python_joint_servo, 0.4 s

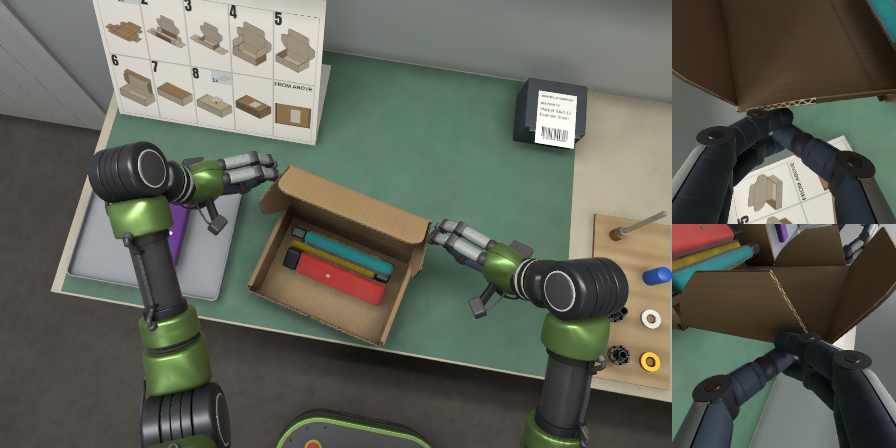R joints -8 16 105 21 -105 -48, 607 -3 977, 40 81 -42, 19 38 91, 0, tips 0 -1 143, 12 1 145, -12 3 145. L joints 23 27 88 26 -109 -72, 660 281 975, 47 -77 -43, -22 36 -90, 0, tips 0 0 143, 12 -2 145, -12 -4 145. Torso joints 604. Base. Camera 391 128 1760, 25 4 -97, 19 -98 1
right.servo_j([-0.139, 0.275, 1.828, 0.370, -1.828, -0.829])
right.gripper.move(0.000)
right.move_thumb(0.000, -0.001, 0.143)
right.move_index(0.012, 0.001, 0.145)
right.move_middle(-0.012, 0.003, 0.145)
left.servo_j([0.400, 0.468, 1.530, 0.453, -1.895, -1.256])
left.gripper.move(0.000)
left.move_thumb(0.000, 0.000, 0.143)
left.move_index(0.012, -0.002, 0.145)
left.move_middle(-0.012, -0.004, 0.145)
torso.move(0.604)
base.move(0.000, 0.000, 0.000)

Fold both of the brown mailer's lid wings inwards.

right.servo_j([-0.157, 0.281, 1.821, 0.365, -1.820, -0.813])
right.move_thumb(0.000, 0.010, 0.137)
right.move_index(0.012, -0.008, 0.141)
right.move_middle(-0.012, -0.005, 0.141)
left.servo_j([0.387, 0.458, 1.542, 0.453, -1.897, -1.249])
left.move_thumb(0.000, -0.010, 0.137)
left.move_index(0.012, 0.008, 0.141)
left.move_middle(-0.012, 0.004, 0.141)
